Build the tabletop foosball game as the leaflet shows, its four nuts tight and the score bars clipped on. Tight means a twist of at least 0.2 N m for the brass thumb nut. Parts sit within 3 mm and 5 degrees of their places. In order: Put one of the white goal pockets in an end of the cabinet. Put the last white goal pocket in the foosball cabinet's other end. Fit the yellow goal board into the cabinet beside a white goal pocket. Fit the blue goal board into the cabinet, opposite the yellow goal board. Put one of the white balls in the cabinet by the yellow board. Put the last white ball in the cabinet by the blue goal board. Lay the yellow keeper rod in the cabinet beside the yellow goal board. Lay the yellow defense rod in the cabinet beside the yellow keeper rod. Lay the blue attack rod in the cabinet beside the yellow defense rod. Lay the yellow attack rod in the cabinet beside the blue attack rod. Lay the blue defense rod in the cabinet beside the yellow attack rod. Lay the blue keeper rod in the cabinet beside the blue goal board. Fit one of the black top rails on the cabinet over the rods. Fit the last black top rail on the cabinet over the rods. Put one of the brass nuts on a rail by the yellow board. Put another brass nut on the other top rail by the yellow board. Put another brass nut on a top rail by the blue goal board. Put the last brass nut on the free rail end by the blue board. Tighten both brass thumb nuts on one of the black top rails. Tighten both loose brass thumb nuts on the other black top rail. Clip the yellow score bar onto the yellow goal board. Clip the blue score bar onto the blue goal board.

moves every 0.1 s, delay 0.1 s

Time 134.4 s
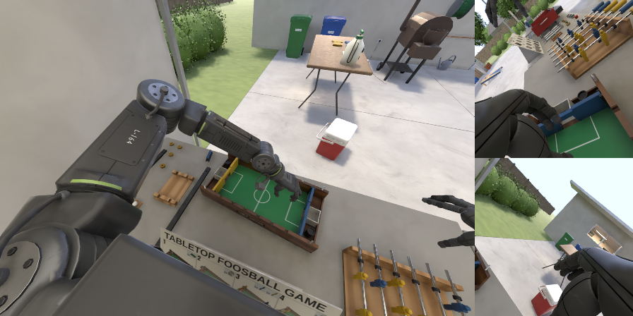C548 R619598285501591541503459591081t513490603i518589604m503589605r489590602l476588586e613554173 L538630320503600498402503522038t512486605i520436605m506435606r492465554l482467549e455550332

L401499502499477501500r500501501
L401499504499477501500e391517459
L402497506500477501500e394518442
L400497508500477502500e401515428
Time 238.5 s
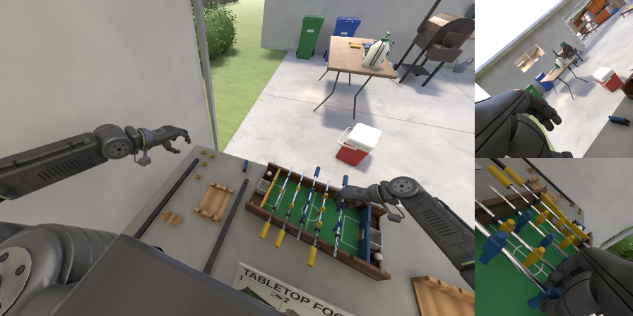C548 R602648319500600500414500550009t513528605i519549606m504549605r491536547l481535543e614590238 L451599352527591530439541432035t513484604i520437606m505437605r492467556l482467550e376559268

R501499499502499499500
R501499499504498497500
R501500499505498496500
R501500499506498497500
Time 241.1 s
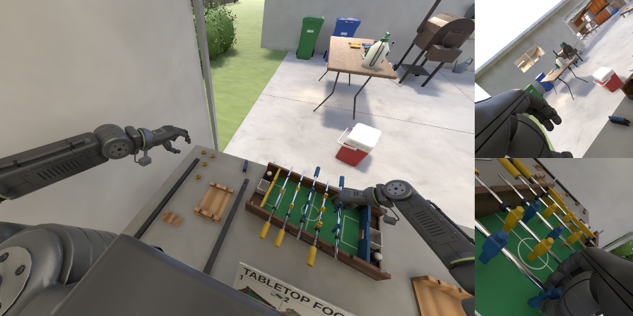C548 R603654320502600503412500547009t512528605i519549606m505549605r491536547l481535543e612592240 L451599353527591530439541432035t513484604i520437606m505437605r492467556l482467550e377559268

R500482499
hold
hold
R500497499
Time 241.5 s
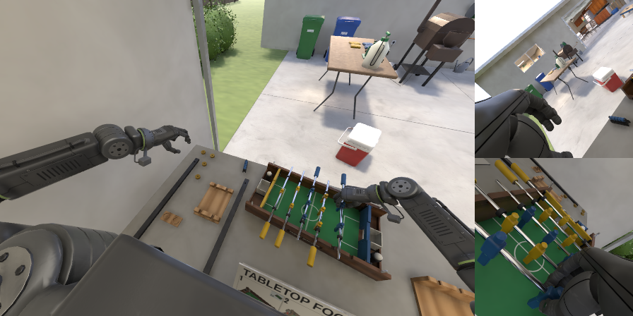C548 R603649319502600503412500547009t512528605i519549606m505549605r491536547l481535543e613591238 L451599352527591530439541432035t513484604i520437606m505437605r492467556l482467550e376559268

hold
hold
Rt501521492i499489496
R500498498
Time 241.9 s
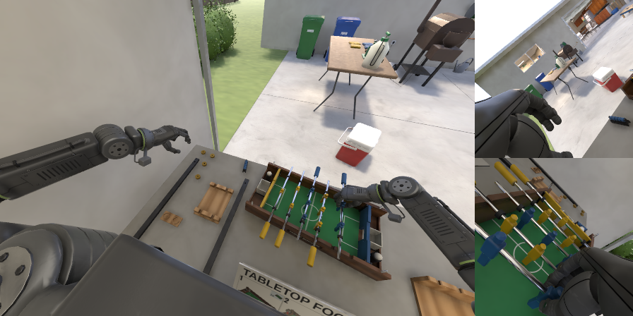C548 R603649319502600503411500547009t512528605i519549606m505549605r491536547l481535543e613591238 L451599352527591530439541432035t513484604i520437606m505437605r492467556l482467550e376559268

R499498498502502499500
R499498498503503499500
R499498498504504499500
R499498498503503499500
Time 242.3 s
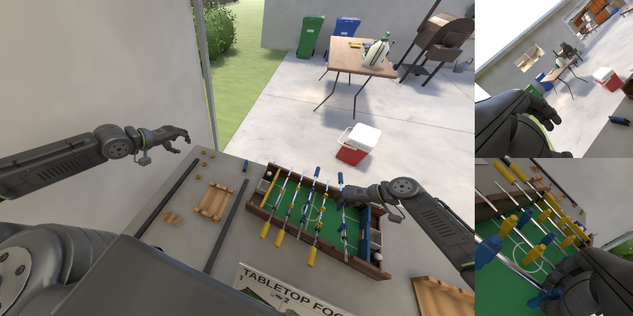C548 R603648319503600504412500548009t511528605i521548606m505550605r491536547l481535543e614590237 L451599352527591530439541432035t513484604i520437606m505437605r492467556l482467550e376559268

hold
Rt504521492m500490496
hold
hold
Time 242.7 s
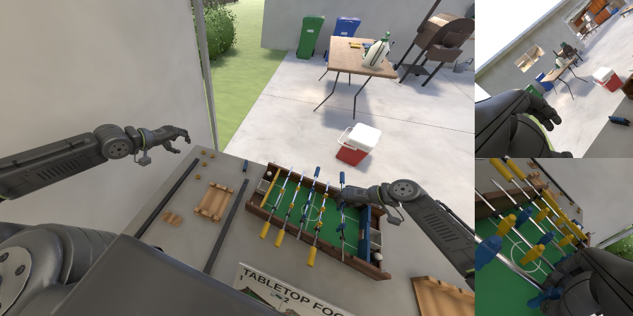C548 R602648319504600506414500550009t511528605i521548606m505550605r491536547l481535543e614590235 L451599352527591530439541432035t513484604i520437606m505437605r492467556l482467550e376559268

R500499499501502500500
R500499498502504500500
R500499498502506499500
R499500498502506499500
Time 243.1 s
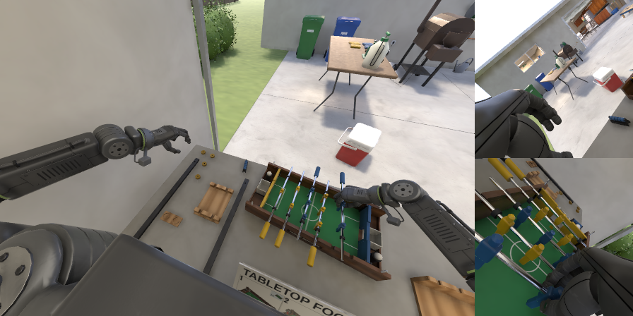C548 R602648319504600507414500552009t512528605i521548606m506550606r491536547l481535543e615590234 L451599352527591530439541432035t513484604i520437606m505437605r492467556l482467550e376559268

R499500498502506499500
R499500498502506500500
hold
Rt505521492m499490495
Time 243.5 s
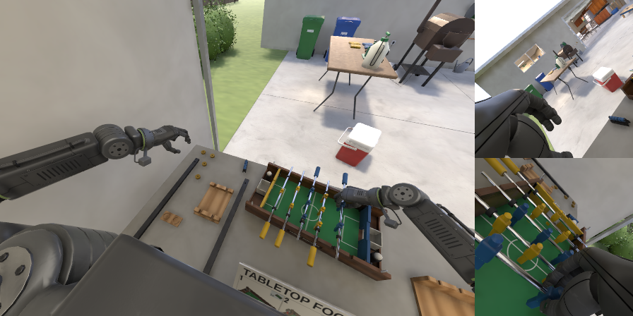C548 R602648319505599509418499558009t512528605i521548606m506550606r491536547l481535543e615591232 L451599352527591530439541432035t513484604i520437606m505437605r492467556l482467550e376559268

hold
hold
R500500500499498500500
R500501500499497500500
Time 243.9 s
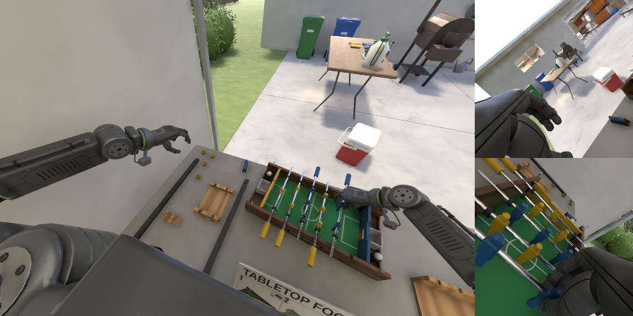C548 R602648319505599509419499559009t513528605i521548606m505550605r491536547l481535543e615591231 L451599352527591530439541432035t513484604i520437606m505437605r492467556l482467550e376559268

R500502500499497500500
R500504500
R500506499
R500507499
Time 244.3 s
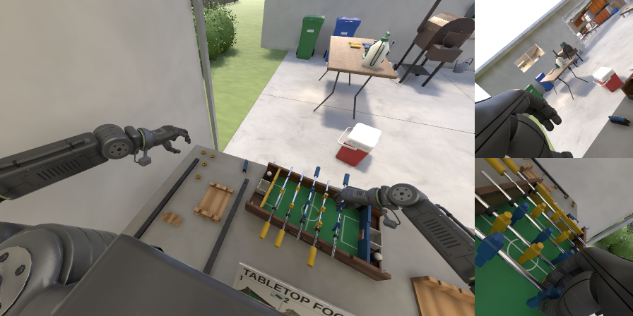C548 R602649319505600508418499557009t513528605i521548606m505550605r491536547l481535543e615591232 L451599352527591530439541432035t513484604i520437606m505437605r492467556l482467550e376559268

R500507498499500500500
R500507499
R500507499499500501500
R500507499499500501500
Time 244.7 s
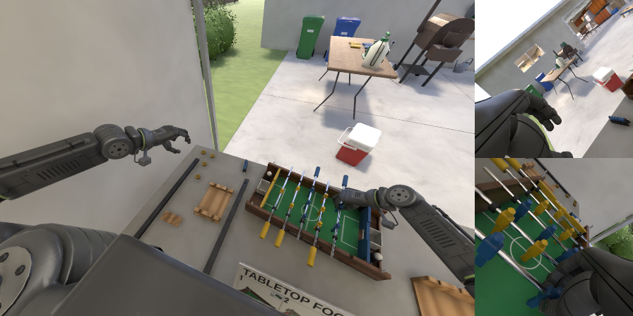C548 R602651319505600508418500557009t513528605i521548606m505550605r491536547l481535543e614592233 L451599352527591530439541432035t513484604i520437606m505437605r492467556l482467550e376559268

hold
R500502499499500500500
hold
hold
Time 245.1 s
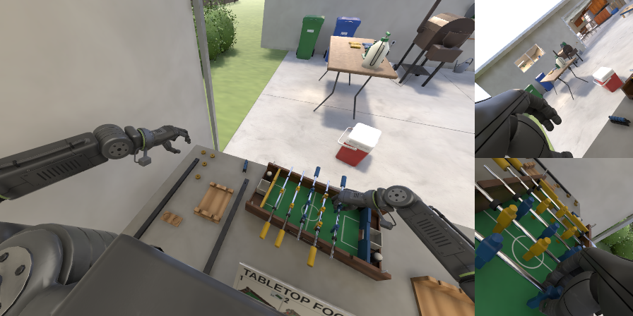C548 R602653319504600506418500557009t513528605i521548606m505550605r491536547l481535543e613593234 L451599352527591530439541432035t513484604i520437606m505437605r492467556l482467550e376559268

hold
R501499499t503516495i497491497m499493497
R501498498t501506499i499497499m500497499
R502498498t500499500i500501500m500501500
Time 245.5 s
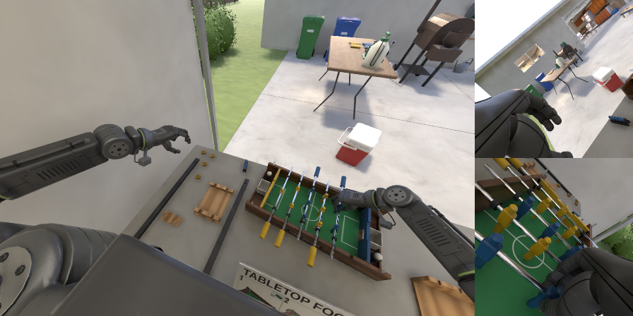C548 R602654319504600506418500557009t513528605i521549606m505550605r491536547l481535543e613593234 L451599352527591530439541432035t513484604i520437606m505437605r492467556l482467550e376559268

R502497498t500499500
R501494499t500498500i500501500m500501500
R501489499t500497499i500501499m500501499
R500480499499500501500t500494500i500506499m500504499r500499501l500499501
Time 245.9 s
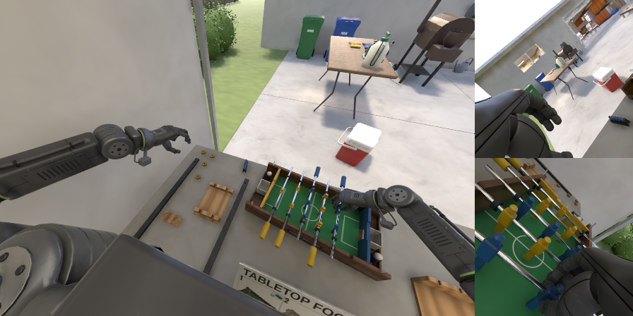C548 R602653319504600506418500557013t512526605i521551607m505553606r491536547l481535543e614593234 L451599352527591530439541432035t513484604i520437606m505437605r492467556l482467550e376559268

R502471497499502501500t500493500i500511499m500509499r500500503l500500502e509485496
R510459484498510502500i499509499m500507499r500499504l500499503
R521452468498521502500i499504500m500503500l501498505
R533462448498534502500i499499500r501498504l501499503
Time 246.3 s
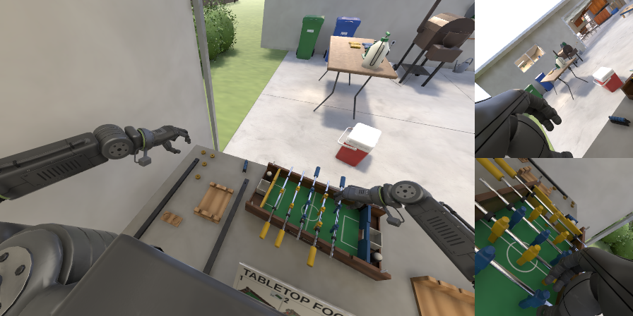C548 R603645318504600505419500559028t512520605i521561605m505560605r491536550l481535545e616589232 L451599352527591530439541432035t513484604i520437606m505437605r492467556l482467550e376559268

R541479434499544502500r500499504
R546492425499551502500r500499503l500500501
R548497422500553502500l500500501
R549498422500554501500r500500501l500500501
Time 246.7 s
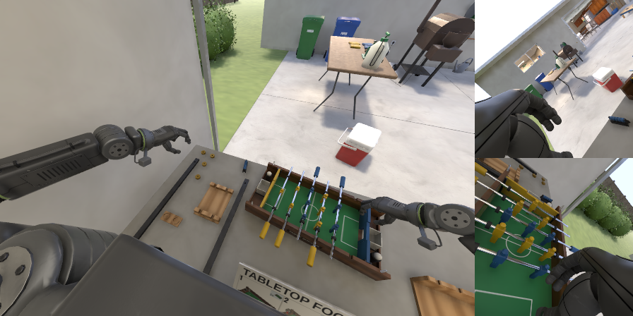C548 R615636300503600502452500588029t512519605i520560605m505560605r491534554l482534548e623574208 L451599352527591530439541432035t513484604i520437606m505437605r492467556l482467550e376559268

R549499422500553501500l500500501
R547500423500552502500e489435464
R546500423501551502500e485452467
R547501422501552502500e482470465
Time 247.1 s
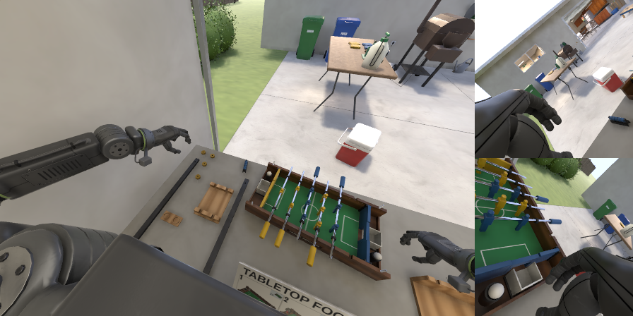C548 R632636274503600499511500599029t512519605i520560605m505560605r491534555l482534549e622550191 L451599353527591530439541432035t513484604i520437606m505437605r492467556l482467550e376559269

R549503420501554501500
R550504419501555500500
R549504420501555500500
R548504420500555500500
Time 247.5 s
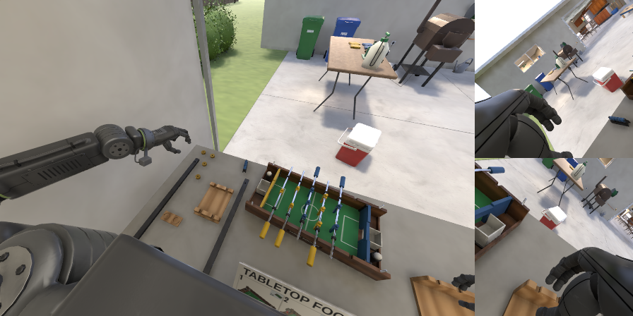C548 R647637249501600499564500577029t512519605i520560605m505560605r491534555l482534549e616541179 L451599353527591530439541432035t513484604i520437606m505437605r492467556l482467550e376559269

R548504419500555500500
R548504421500555499500
R548503424499554499500
R545503432499549499500
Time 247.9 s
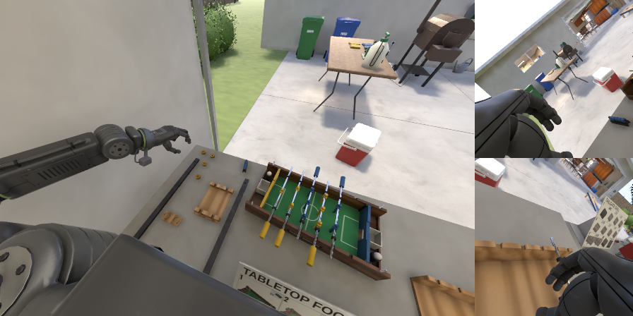C548 R662638223500600500596500526029t512519605i520560605m505560605r491534555l482534549e612540173 L451599353527591530439541432035t513484604i520437606m505437605r492467556l482467550e376559269

R540502441499543500500
R532502453499535500500
R525502464499527500500
R515501477499518499500
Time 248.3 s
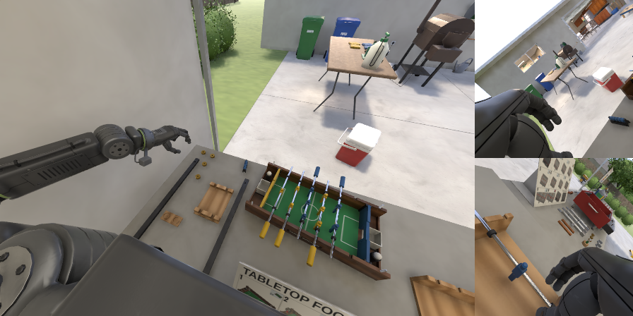C548 R676639202500600500597500477029t512519605i520560605m505560605r491534555l482534549e613541174 L451599353527591530439541432035t513484604i520437606m505437605r492467556l482467550e376559269

hold
hold
R500500499500501500500
R500500500
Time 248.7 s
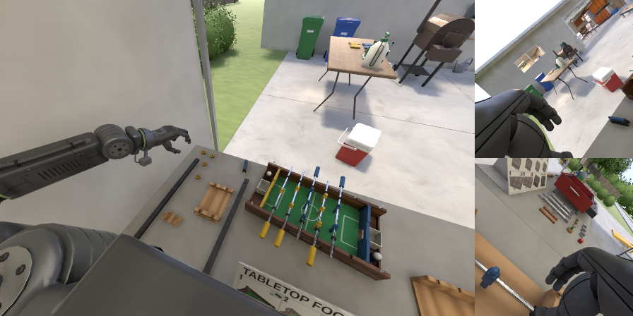C548 R679639197500600500593500462029t512519605i520560605m505560605r491534555l482534549e614542175 L451599353527591530439541432035t513484604i520437606m505437605r492467556l482467550e376559269

hold
hold
R502509501t501503500i500499500m500499500l501499501
R504520502t501509498i499496499m500497499r500500499l501499500
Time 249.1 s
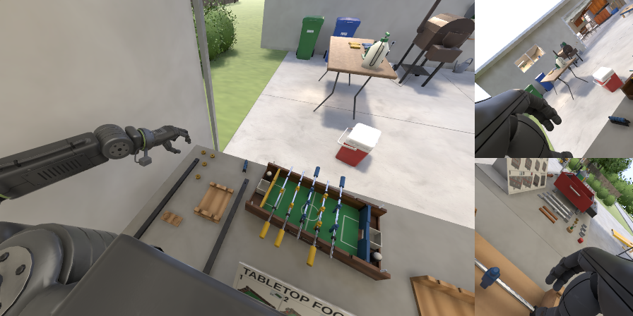C548 R680639197500600500592500462028t512519605i520560605m505560605r491534555l482534549e614542175 L451599353527591530439541432035t513484604i520437606m505437605r492467556l482467550e376559269

R504529502t501504500i500499500m500499500r500500501l501499500
R503533502t500499500i500499500m500499500
R501531501r500500501
R500526501
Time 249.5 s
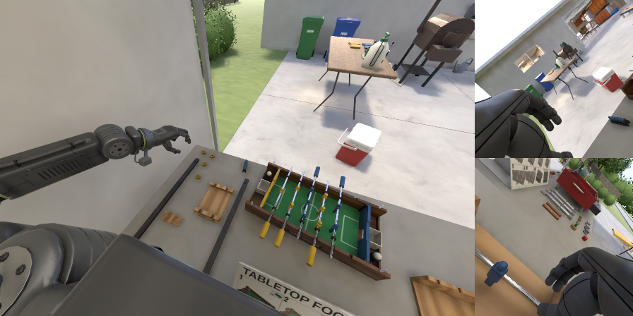C548 R681649197500600500592500462023t513523604i520558605m505558605r492534556l482532550e617547179 L451599353527591530439541432035t513484604i520437606m505437605r492467556l482467550e376559269

R500516501t500499500
hold
hold
hold
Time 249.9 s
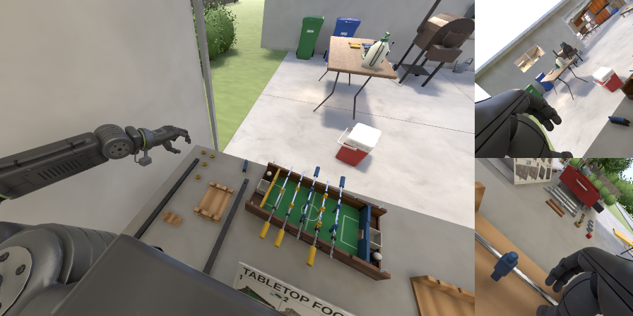C548 R681654198500600500592500462024t513521604i520558605m505558605r492534556l482532550e619551183 L451599353527591530439541432035t513484604i520437606m505437605r492467556l482467550e376559269

hold
hold
R499500500
hold
R498500500
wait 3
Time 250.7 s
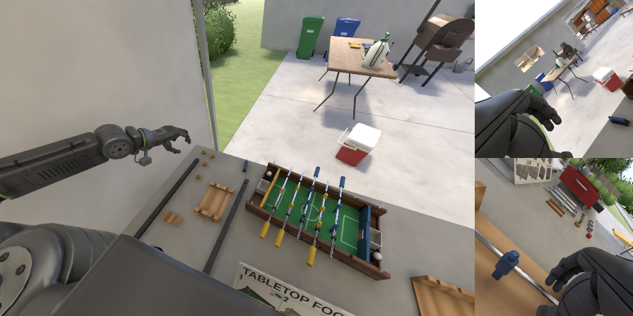C548 R681654198500600500592500462024t513521604i520558605m505558605r492534556l482532550e619551183 L451599353527591530439541432035t513484604i520437606m505437605r492467556l482467550e376559269

Rt500503500i500498500m500498500
Rt500505500i500496500m500495500
Rt500505500i500495500
Rt500504500i500495500m500495500
Rt500504500i500495500m500495500
Rt500504500i500495500m500495500
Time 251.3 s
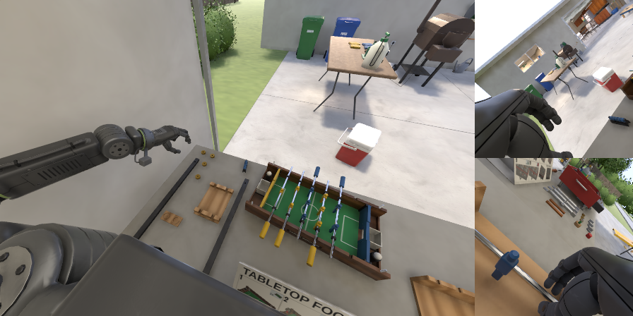C548 R681654198500600500592500462014t513526604i520553605m505553605r492534556l482532550e619551183 L451599353527591530439541432035t513484604i520437606m505437605r492467556l482467550e376559269

Rt500504500i500495500m500495500
Rt500505500i500495500m500495500
Rt500503500i500495500m500495500
Rt500503499i500498499m500499499
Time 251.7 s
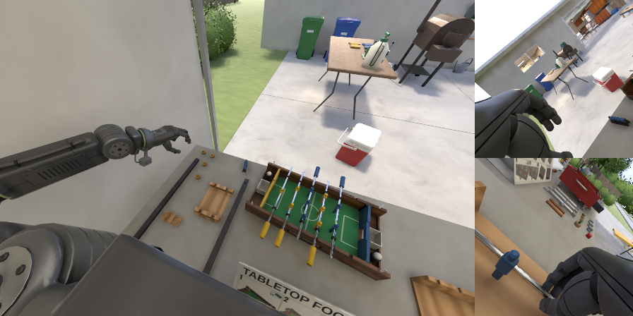C548 R681654198500600500592500462006t513529605i520547606m505547606r492534556l482532550e619551183 L451599353527591530439541432035t513484604i520437606m505437605r492467556l482467550e376559269

Rt501508497i499497498m500497498r500500498
Rt501513495i498496498m499496497l500500498
Rt501514495i498494498m499495497r500500497
Rm499494497l501500498
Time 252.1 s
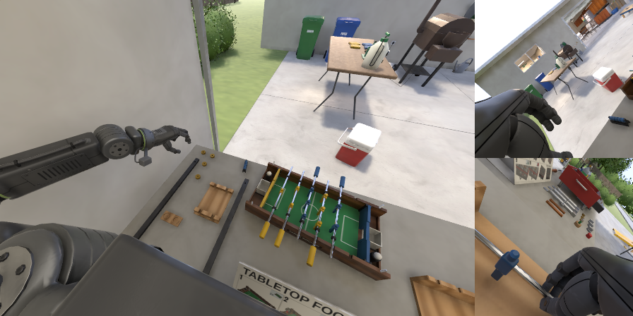C548 R681654198500600500592500462004t513531604i520547605m505547605r492534555l482532549e619551183 L451599353527591530439541432035t513484604i520437606m505437605r492467556l482467550e376559269

Rt501512496i499493497r500500498l501501498
Rr500500498
Rr500500498l500500498
hold
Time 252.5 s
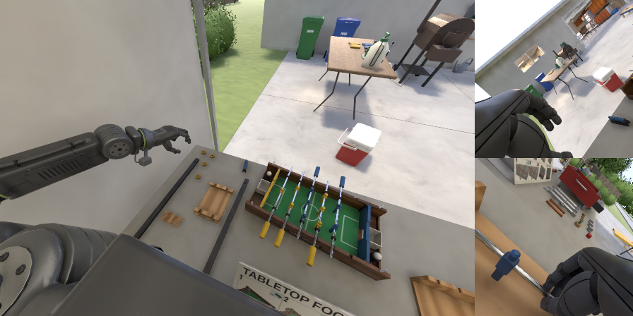C548 R681654198500600500592500462003t513531604i520546605m505547605r492534552l483533547e619551183 L451599353527591530439541432035t513484604i520437606m505437605r492467556l482467550e376559269

Rr500500498l500500498
R499498500
R499495500
R499492500r500501498l500501499
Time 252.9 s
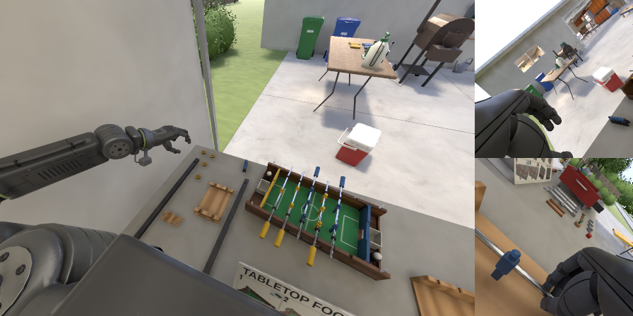C548 R681654198500600500592500462003t513531604i520546605m505547605r492533550l482533545e619551183 L451599353527591530439541432035t513484604i520437606m505437605r492467556l482467550e376559269

R499488500
R499483500
R499477500
R499465499
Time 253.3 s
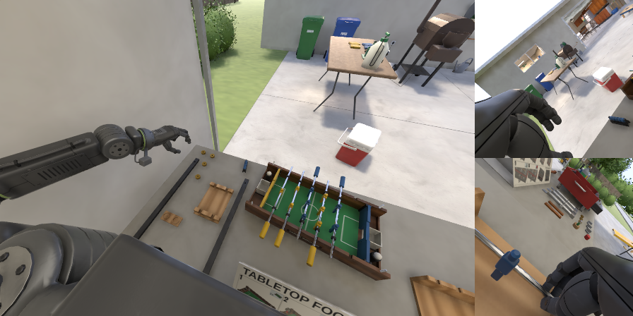C548 R681650198500600500592500462003t512531604i520546605m505547605r492534548l482534544e618549181 L451599353527591530439541432035t513484604i520437606m505437605r492467556l482467550e376559269

R499448498e482474475
R498434499500499500500r500501499l500501499
R496425502500496500500
R492431511500490500500
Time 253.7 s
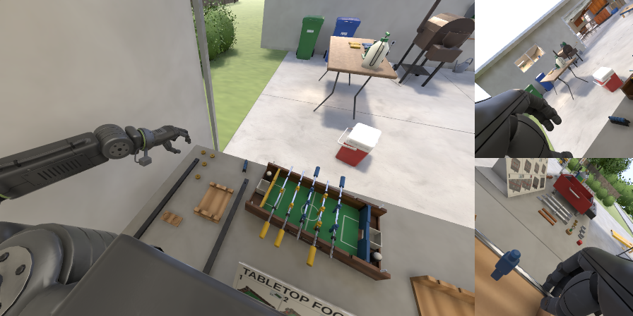C548 R681634198500600500593500462003t512531604i520546605m505547605r492535548l482535543e613542175 L451599353527591530439541432035t513484604i520437606m505437605r492467556l482467550e376559269

R486444525500481500500
R481464537500473501500
R478481544500468501500
R477493547501466501500
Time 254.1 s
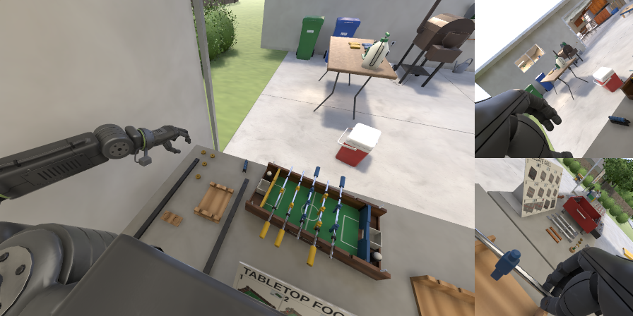C548 R677617206500600499598500482003t512531604i520546605m505547605r492535547l482535543e606532169 L451599353527591530439541432035t513484604i520437606m505437605r492467556l482467550e376559269

R475499548501466500500
R473501548501466500500
R472501547501466500500
R472501546501465500500
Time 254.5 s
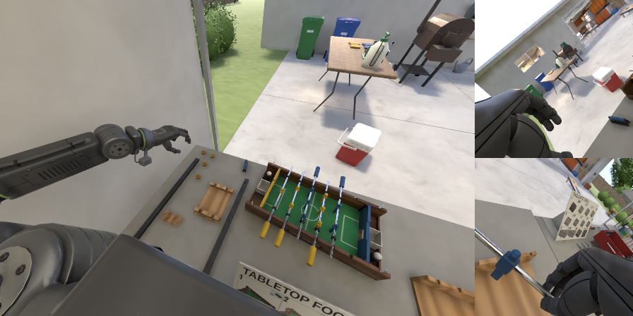C548 R670616219500600499599500515003t512531604i520546605m505547605r492535547l482535543e605530168 L451599353527591530439541432035t513484604i520437606m505437605r492467556l482467550e376559269

R472501546501465500500
R472501546500465501500
R472500548500466501500
R473501548501466501500e513499519
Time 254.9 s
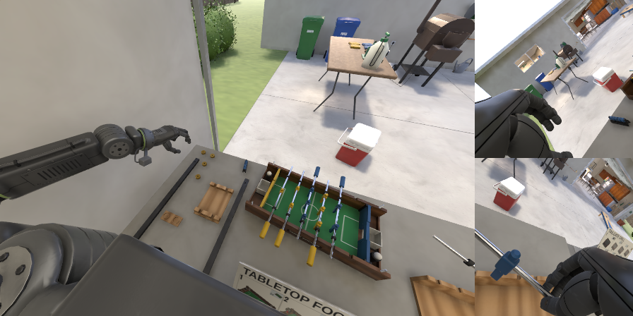C548 R660616236500600499583500555003t512531604i520546605m505547605r492535547l482535543e607529171 L451599353527591530439541432035t513484604i520437606m505437605r492467556l482467550e376559269

R473502548501466500500e514500520
R473502546501465500500e515502523
R473500545501465500500
R474500545501466501500
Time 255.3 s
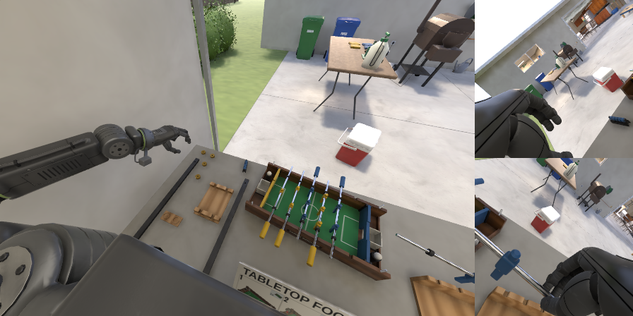C548 R652617251500600499557501582003t512531604i520546605m505547605r492535547l482535543e611529177 L451599353527591530439541432035t513484604i520437606m505437605r492467556l482467550e376559269

R474499546501466501500
R474500547501466501500
R474499548501465500500
R473498548501465500500
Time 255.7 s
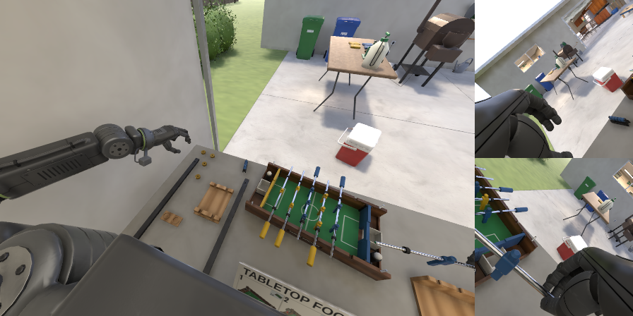C548 R644617266500600499522501598003t512531604i520546605m505547605r492535547l482535543e616535182 L451599353527591530439541432035t513484604i520437606m505437605r492467556l482467550e376559268

R473497548501466500500
R473498547501466500500
R473498546501466500500
R474498546501466500500
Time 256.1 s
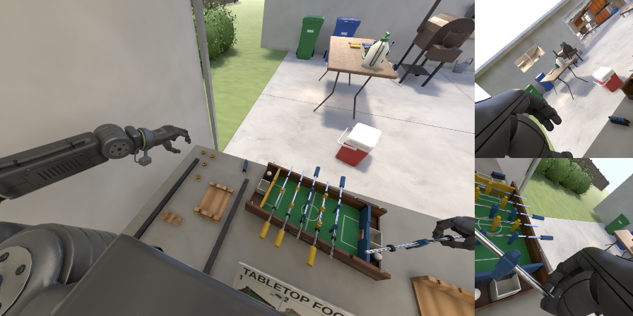C548 R636616280500600500488500599003t512531604i520546605m505547605r492535547l482535543e622549190 L451599353527591530439541432035t513484604i520437606m505437605r492467556l482467550e376559268

R475498545501466500500
R475498545501467500500
R475498544500467500500
R474502544500467500500
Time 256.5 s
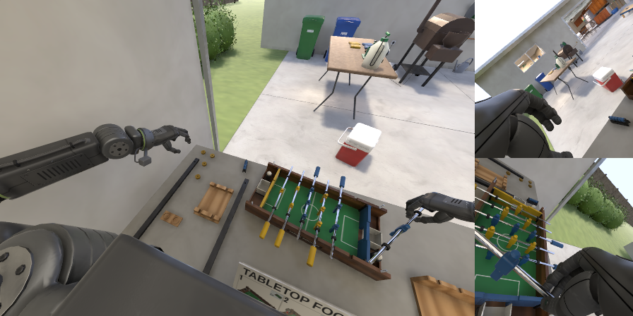C548 R628616297500600500448500585003t512531604i520546605m505547605r492535547l482535543e625565204 L451599353527591530439541432035t513484604i520437606m505437605r492467556l482467550e376559268

R474510543500466500500e492526567
R474525540500469500500e490517564
R478543534501475499500e488514556
R484556524501482499500e485519543
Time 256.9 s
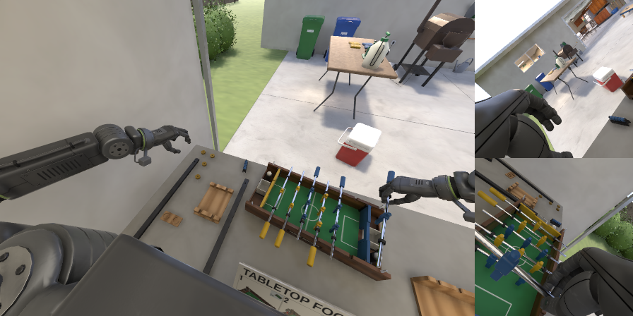C548 R620621311499600500420499561003t512531604i520546605m505547605r492535547l482535543e623575225 L451599353527591530439541432035t513484604i520437606m505437605r492467556l482467550e376559268

R492562514501490499500e484523531
R497558506e485523522
R501550501e488519516
R502535499
